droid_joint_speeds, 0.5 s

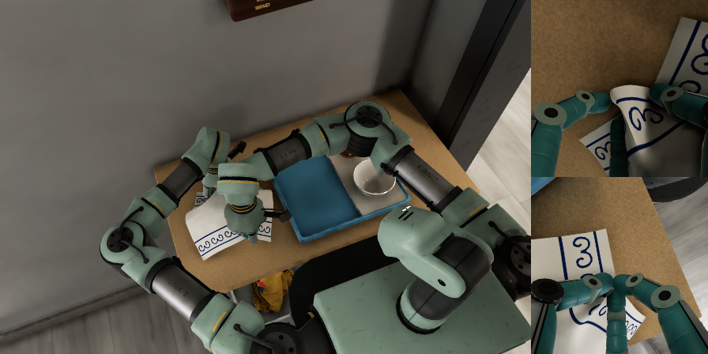R joints 97 -13 -90 87 -116 107 126, 366 176 80, -3 0 -100, -50 87 2, 0, tips 0 -15 144, 4 -2 145, -4 -1 145. L joints 82 38 -82 96 -138 107 -99, 560 196 17, 16 -1 -99, -54 -84 -8, 35, tips 0 39 145, 16 -9 147, -16 -9 146. Torso joints 254. Base. Camera -74 246 1006, 53 -15 -84, -34 -94 -5

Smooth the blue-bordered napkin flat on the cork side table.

[0.00, 0.00, 0.00, -0.01, 0.00, 0.00, -0.01, 0.74, 0.000, 0.000, 0.000, 0.000, 0.000, 0.000, 0.000, 0.000, 0.000, -0.01, 0.02, 0.00, 0.03, 0.00, 0.00, 0.02, 0.88, 0.000, -0.011, 0.001, -0.012, 0.008, 0.001, 0.013, 0.007, 0.001, 0.000, 0.000, 0.000, 0.000]
